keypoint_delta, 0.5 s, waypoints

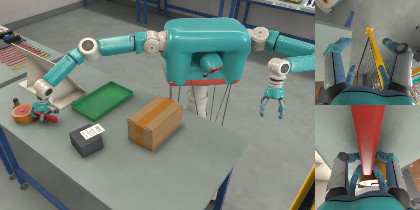R -608 944 1119, -35 93 14, -87 -27 -42, 33, tips 0 -23 122, 23 0 123, 0 23 123, -24 0 124. L 534 791 981, 2 96 -26, 92 8 39, 90, tips 0 52 124, 52 0 124, 0 -52 123, -51 0 123. Base. Camera 969, 1 61 79, 100 -1 0

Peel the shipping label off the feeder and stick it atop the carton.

R514461495522508510476494488t500487500i513500500m500513500r488500500 L500500500495500498503501501t500500500i500500500m500500500r500500500 B500500500
